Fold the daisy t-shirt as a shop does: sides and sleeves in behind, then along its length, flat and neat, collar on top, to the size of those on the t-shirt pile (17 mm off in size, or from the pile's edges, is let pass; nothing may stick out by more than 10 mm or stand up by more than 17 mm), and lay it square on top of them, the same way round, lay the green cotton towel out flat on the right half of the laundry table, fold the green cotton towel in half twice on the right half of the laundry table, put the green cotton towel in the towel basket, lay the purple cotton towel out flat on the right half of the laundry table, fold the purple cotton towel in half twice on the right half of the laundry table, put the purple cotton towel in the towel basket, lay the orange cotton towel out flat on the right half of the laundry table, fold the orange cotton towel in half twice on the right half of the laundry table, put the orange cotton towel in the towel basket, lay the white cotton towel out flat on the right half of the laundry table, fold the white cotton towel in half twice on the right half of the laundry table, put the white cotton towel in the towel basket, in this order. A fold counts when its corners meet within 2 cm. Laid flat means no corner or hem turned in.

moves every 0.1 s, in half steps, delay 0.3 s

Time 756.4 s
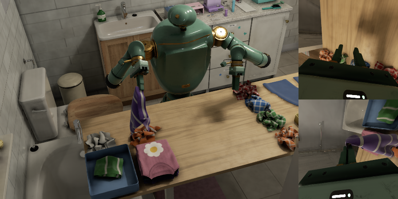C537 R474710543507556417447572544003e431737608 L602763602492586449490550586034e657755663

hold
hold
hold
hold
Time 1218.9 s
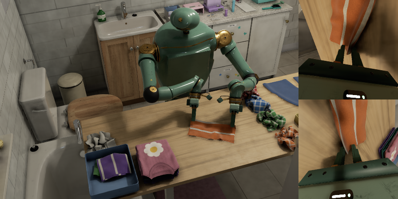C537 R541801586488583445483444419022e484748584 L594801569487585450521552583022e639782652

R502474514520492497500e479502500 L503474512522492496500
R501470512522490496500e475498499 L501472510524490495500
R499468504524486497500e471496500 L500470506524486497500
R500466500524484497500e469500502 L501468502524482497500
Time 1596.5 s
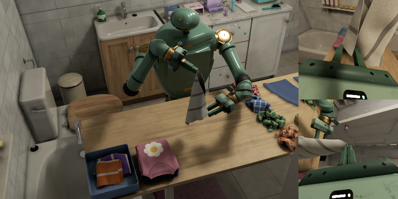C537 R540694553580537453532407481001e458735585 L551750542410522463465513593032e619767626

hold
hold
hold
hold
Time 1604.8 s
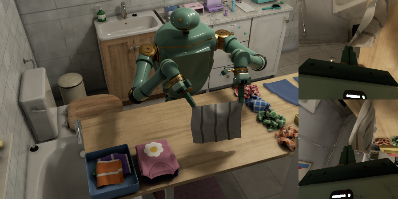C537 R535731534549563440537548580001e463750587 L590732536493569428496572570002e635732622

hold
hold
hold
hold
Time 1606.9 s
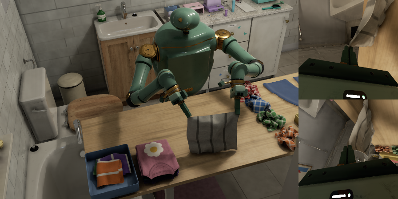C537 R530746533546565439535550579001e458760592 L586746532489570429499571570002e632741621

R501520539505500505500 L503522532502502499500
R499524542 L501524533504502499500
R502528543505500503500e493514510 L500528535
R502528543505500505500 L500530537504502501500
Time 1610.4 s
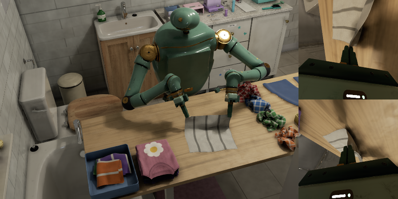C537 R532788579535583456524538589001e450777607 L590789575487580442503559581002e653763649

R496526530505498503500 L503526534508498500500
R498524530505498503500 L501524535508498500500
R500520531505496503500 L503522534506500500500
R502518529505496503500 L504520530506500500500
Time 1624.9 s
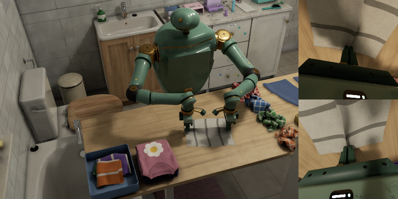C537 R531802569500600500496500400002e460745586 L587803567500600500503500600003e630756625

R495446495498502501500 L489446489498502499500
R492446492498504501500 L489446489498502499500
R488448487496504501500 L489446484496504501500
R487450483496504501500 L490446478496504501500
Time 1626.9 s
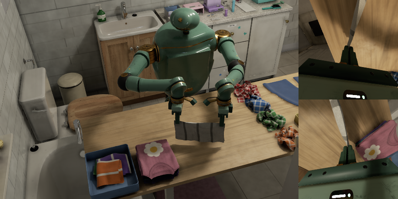C537 R515771550497599487482487403002e452726587 L571771540498599487518513598003e602732612

hold
hold
hold
hold
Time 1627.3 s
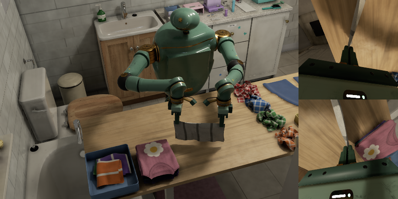C537 R515771550497599487482487403002e451726587 L571771540498599486518514597003e601732612

hold
hold
hold
hold
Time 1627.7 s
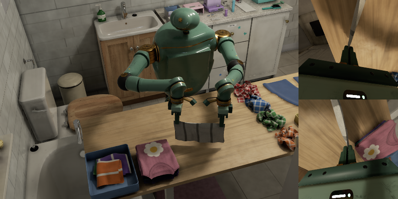C537 R515771550497599487482487403002e451726587 L571771540498599486518514597003e601732612

hold
hold
hold
hold
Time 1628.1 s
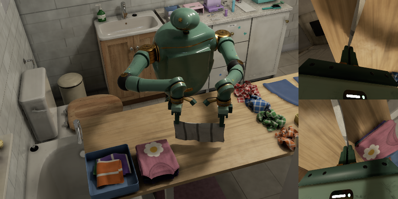C537 R515771550497599487482487403002e451726587 L571771540498599486518514597003e601732612

hold
hold
hold
R501506504498500499500 L499506504
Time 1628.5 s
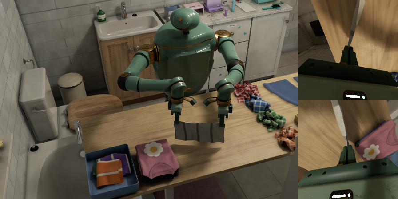C537 R515771550497599487482487403002e451726587 L571771540498599486518514597003e601732612

R502512506 L500514508
R501518510496500501500 L503522510
R502520514494500502500 L504524513498500501500
R503520518492500502500 L503522518496500501500
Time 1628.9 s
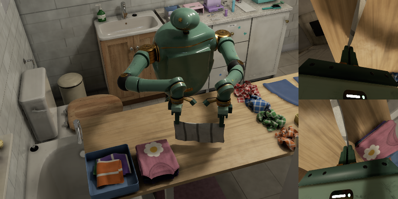C537 R515772550498599486482486403002e451727587 L571772540498599486518514597003e601732612

R503518520492500502500 L503520520494500502500
R506518521490502501500 L502518522492500502500
R506518523490500501500 L502518522492500502500
R505518526490500501500 L503516524492500502500
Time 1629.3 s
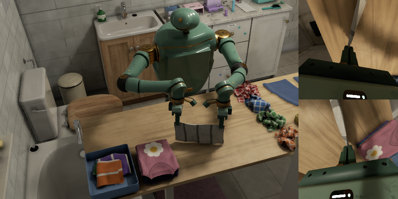C537 R516776553496598482482481403002e450729587 L571777543497599484517516597003e607738613

R503520526488500503500 L503518526490500503500
R504522528488500503500 L504522528490502503500
R504522530488500501500 L506524529490502501500
R504524530488500501500 L506524529490500501500
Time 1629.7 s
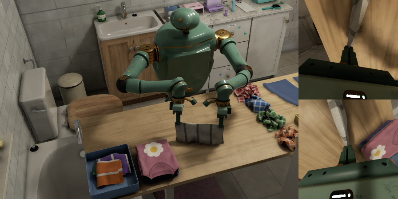C537 R517781558495597474482474405002e449731588 L572781548496597478517523596003e616744616

R504522528488500503500 L506522529490500503500
R503518524490500503500e508518500 L505518526492500502500
R503512518e504516501 L504512515
R499506511498500501500e500506500 L502506508
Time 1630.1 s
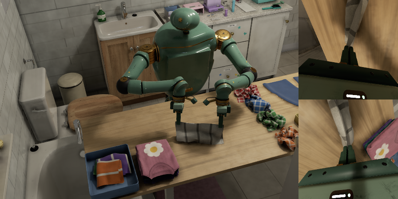C537 R518786564494594466482465408002e449733588 L573786554495595470517531594003e624751620

R499502504
hold
hold
L498498501498500501500
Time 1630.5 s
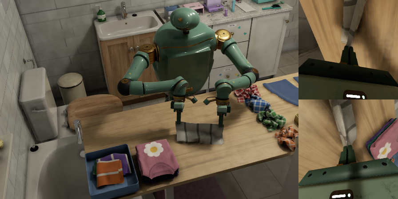C537 R518788567493592462483462409002e450736588 L574789557494594468517533593003e628755623

hold
hold
hold
hold
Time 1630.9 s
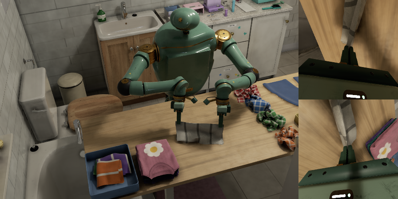C537 R518788567493592463483462409002e450736588 L574789556494594467517534593003e628755623

R499498504498500501500 L501500504
R500498508496500501500 L502498508498500501500
R501496512496500499500 L504498513
R500496515494500500500 L504498515496500501500
R500498515494500502500 L504498515496500499500
R502500516494500502500 L502498514494500500500
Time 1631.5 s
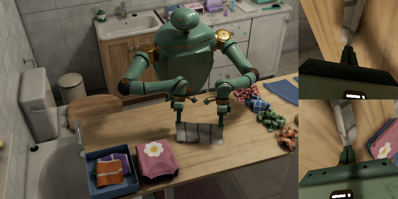C537 R518788567492592462483461410002e450735588 L574789557494594466517534592003e629755624

R504500515494500502500 L504498513494500502500
R504500513494500502500 L504500515494500502500
R503498512494500502500 L502500514
R501500510 L502500508498500499500
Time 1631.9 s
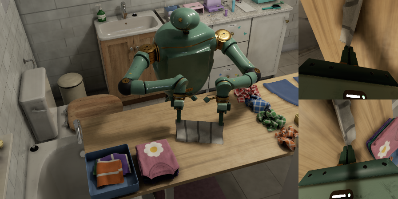C537 R519788570492590458483457411002e451735587 L575789560493593463517537591003e632756626

L501498504498500501500
hold
hold
hold
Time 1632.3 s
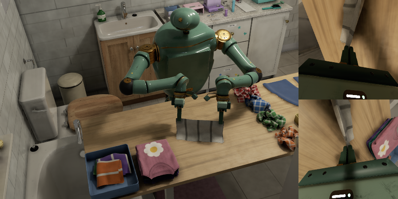C537 R519788573491589454483454413002e453734587 L575789563493592461517540590003e634758627

hold
R499504504498500501500 L501504504498500499500
R501510510496500501500 L503510510496500499500
R502516514494500502500 L502516516494500502500
R502518516492500502500 L503520518494500502500
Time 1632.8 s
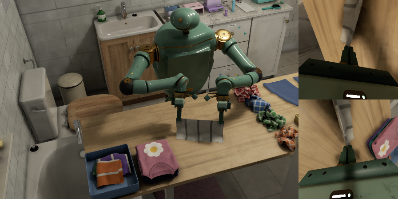C537 R519788573491589454483454413002e453734587 L575789563492591460516541590003e634758628

R500520516492500502500 L502522516492500500500
R500520515492500500500 L500522516492500500500
R500520516494500500500 L500522516492500502500
R503520518494500502500 L500522516494500502500
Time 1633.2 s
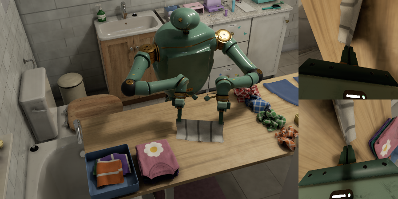C537 R520792576490586450484450415002e455736586 L576792566492590456516544588003e636761631

R503520518492500502500 L502522516492500500500
R502520516492500500500 L502520516492500500500
R502516514492500500500 L502516514494500502500
R504514513492500502500 L503514512496500501500
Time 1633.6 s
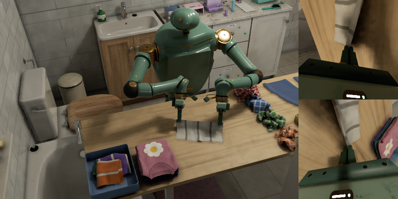C537 R520796579490584446485445418002e458739585 L576797569491587451516549586003e639766635

R506516513494500502500 L503516510496500501500
R503516510494500502500 L500514508494500502500
R500514508494500502500 L498512509
R500510506 L500510506
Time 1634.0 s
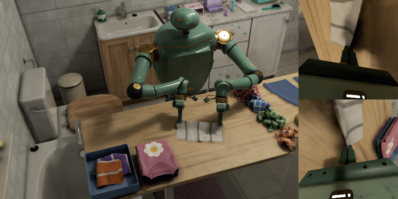C537 R521800582489580441485440421002e462741585 L577801572491585448515553583003e641769639

R502506506498500501500 L501506504498500501500
R501504502 L501504504
R501502502 L501502504498500501500
hold
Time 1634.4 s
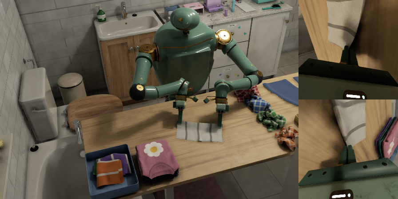C537 R521803583488578439486438423002e465743584 L577804573490584446515555582003e642771642

hold
hold
hold
hold
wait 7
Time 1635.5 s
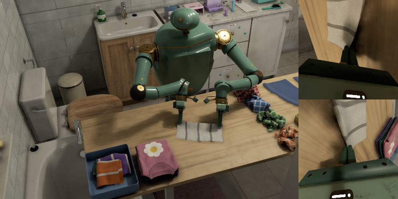C537 R522804584488578439486438423002e466744584 L577804573490583445515556582003e642772643

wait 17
R498498499500500500513
R496496495
R498494494
R498496494502500499500
R501498496502494499500
R501500496502486499500
R501502496504480499500
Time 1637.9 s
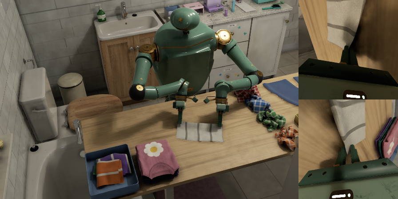C537 R521803583488578439486438423015e465743585 L577804573490583445515556582003e642772643

R501502498504476499500
R503500497504472501500
R503500497504472501500
R503500497504472499500
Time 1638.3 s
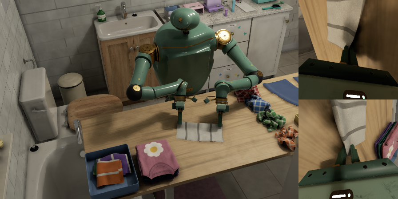C537 R521803581494580440492440421015e460745586 L577804573490583445515556582003e642772643

R503500497504472499500
R503500497504472501500
R503502497504472501500
R503500497504472499500
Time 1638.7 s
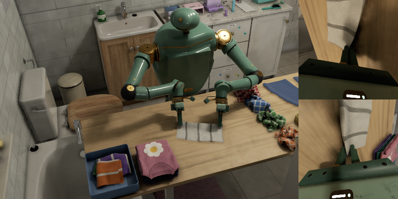C537 R522804581505582443509442419015e452745589 L577804573490583445515556582003e642772643

R501498498502474499500
R502498499502474499500
R502498499500472500500
R501498498500472500500
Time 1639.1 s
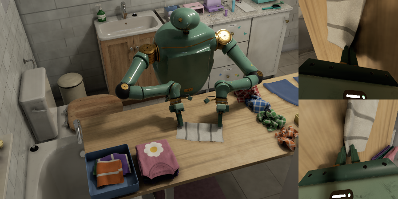C537 R523804580517583447526445421015e445744592 L577804573490583445515556582003e642772643

R501498498500472500500
R504498499500472500500
R502500499500472500500
R501500498499472498500
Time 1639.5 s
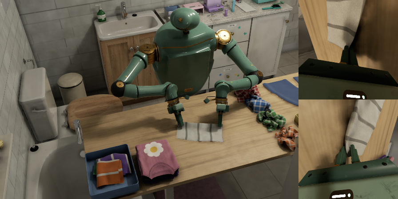C537 R523804579527584452541445427015e439742595 L577804573490583445515556582003e642772643

R501498498499472498500
R499498498499472498500
R499500498499472498500
R499500498496474495500
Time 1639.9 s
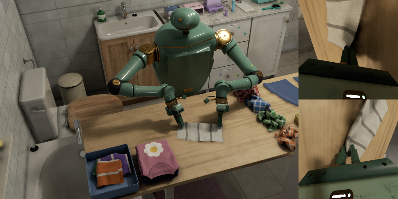C537 R524804579536584459556445437015e434740598 L577804573490583445515556582003e642772643

R501500496496474493500
R499500496496474493500
R499498496496474493500
R499498498498472492500
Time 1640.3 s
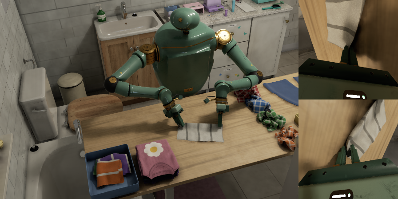C537 R524804578545582466566443451015e429738601 L577804573490583445515556582003e642772643

R499500498498472492500
R499500498496474493500e493484504
R499496496496476493500
R499496498496484495500
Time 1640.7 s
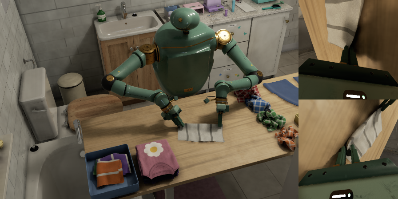C537 R524804577556579474571439466015e426737604 L577804573490583445515556582003e642772643

hold
hold
hold
R501500504503512503500
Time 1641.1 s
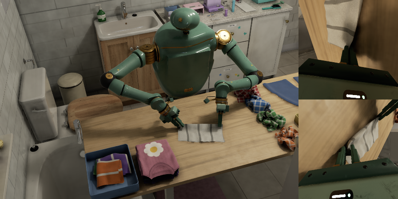C537 R524803576563575482573434479015e425734605 L577804573490583445515556582003e642772643

R502500506504526507500
R500498506505532509500
R500498506505534509500
R502500506505534509500
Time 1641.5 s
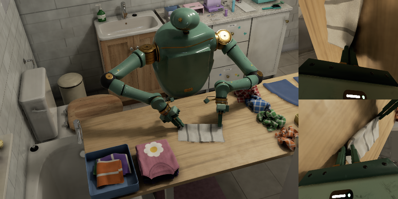C537 R524804577561577479572436474015e425734605 L577804573490583445515556582003e642772643

R501500504505534509500
R499500504504532507500
R500500506504532507500
R499500504501534504500
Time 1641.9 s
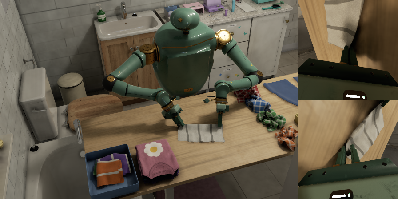C537 R524804578549581468567442455015e428737602 L577804573490583445515556582003e642772643

R499500502501534502500
R497498505500534500500
R497498505500534500500
R497500505500534500500
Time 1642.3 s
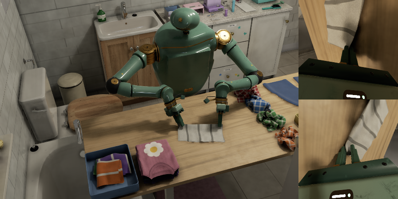C537 R524804579537584460556445438015e433739599 L577804573490583445515556582003e642772643

R497500505500534500500
R497498505500534500500
R499496504500532500500e538502479
R499498502500520500500
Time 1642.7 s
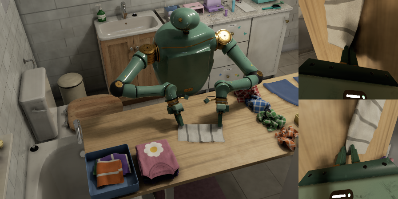C537 R523804579526584452539445426015e438742595 L577804573490583445515556582003e642772643

hold
R498500501501502502500
hold
hold
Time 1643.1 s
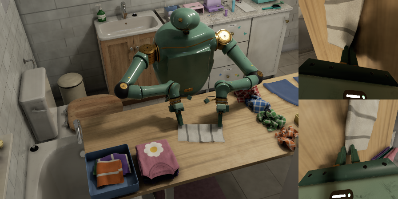C537 R523803580517584448525445420015e444743592 L577804573490583445515556582003e642772643

R500498500500500500497
R500500500500500500508
R500502500500500500497
hold
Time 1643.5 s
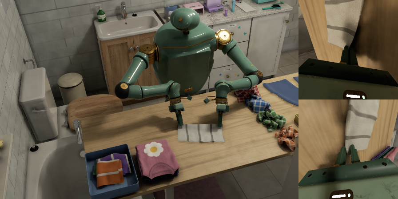C537 R523803580516584448525446420014e445743591 L577804573490583445515556582003e642772643

R501500502500500500497
hold
R501498502500500500497
R498498501
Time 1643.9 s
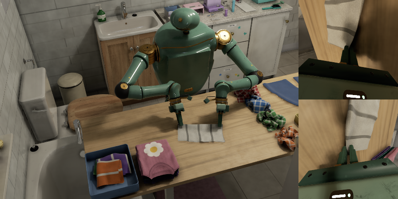C537 R523804580516584448525446420003e445744591 L577804573490583445515556582003e642772643

hold
R500500500500500500508
hold
R500502500
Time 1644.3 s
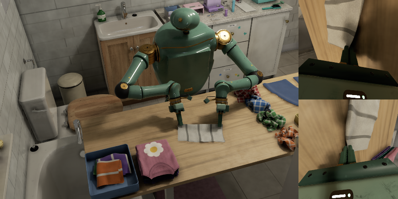C537 R523804580516584448525446420002e445743591 L577804573490583445515556582003e642772643

hold
hold
hold
hold
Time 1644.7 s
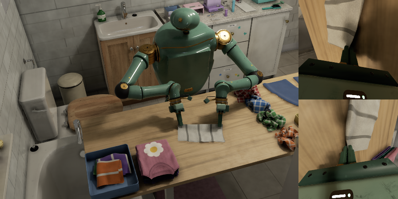C537 R523804580516584448525446420003e445744591 L577804573490583445515556582003e642772643

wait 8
R500496500498500501504
R500494500
R501494502
R501492502
R500492500
R500492500
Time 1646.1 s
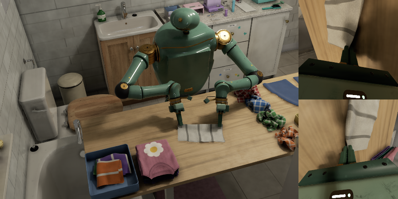C537 R523803580516584448525445420002e445743591 L577804573490583445515556582003e642772643

hold
R501498502
hold
hold
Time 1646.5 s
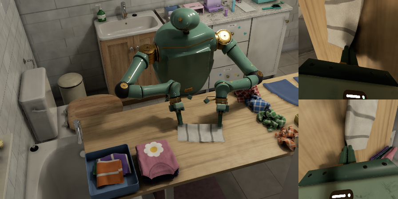C537 R523802580516584448525445420002e445743591 L577804573490583445515556582003e642772643

L499496504502500499525
L500494506504500499500
L501490510506500498500
L503488512506500498500
L504488515508500498500
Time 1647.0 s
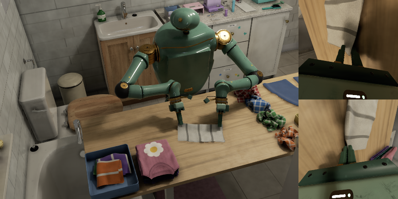C537 R523802580516584448525445420002e445743591 L577804574490583446515555582028e642772643

L501486518510500497500
R500496500499496498500 L496482522508500500500
R499494498499492496500 L490478524507502502500
R500492500501490496500 L488476524504502505500
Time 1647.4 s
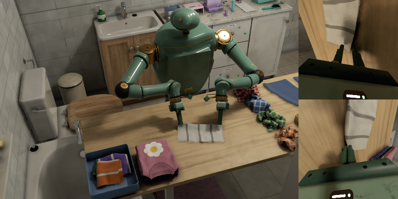C537 R523802580516584448525445420002e445743591 L578802576491586450516551585028e643770641

R500492500499488496500 L484476523502502506500
R501492496498482494500 L476482517497504505500
R500490494498476494500 L468488513495506505500
R500488494498474492500 L459492509494506508500
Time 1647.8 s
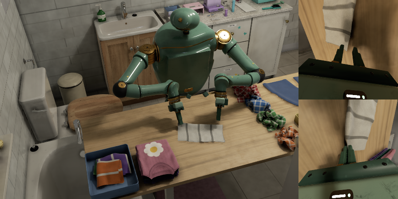C537 R523801579521583449529444422002e441742593 L575797582488588454515548586028e644767640

R502486493498474492500 L450492508492508508500
R502486493498474492500 L445492503490508509500
R504486493498474492500 L444490499490506509500
R504486493498476492500 L446492499492506508500e466520491
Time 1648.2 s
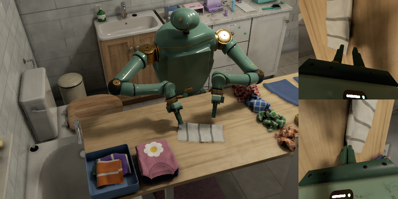C537 R523799578533581452539442428002e435741597 L568795584482585451516552584028e642768639

R502486493500476492500 L451494497491506507500e467518495
R502488493500478494500 L454496492491506507500
R503488495500480494500 L456496490491506507500
R500488494501480496500 L454496490491504507500
